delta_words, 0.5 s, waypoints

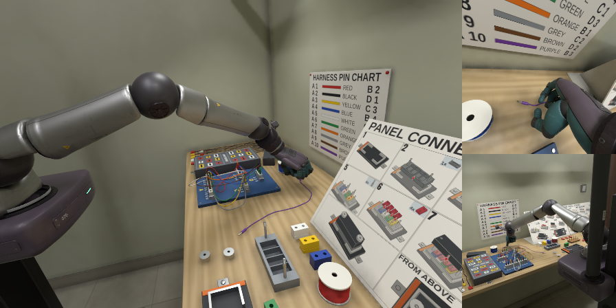R 195 377 694, 10 97 20, 90 0 -45, 5, tips 18 32 106, 18 61 108, 6 43 74, -10 40 66, -22 39 59. Base. Camera 405, -4 35 94, 99 12 0

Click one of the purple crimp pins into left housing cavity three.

R right 17 down 18 away 11 ccw 12 open 1t500500500i500500500m500500500r500500500l500500500 B500500500
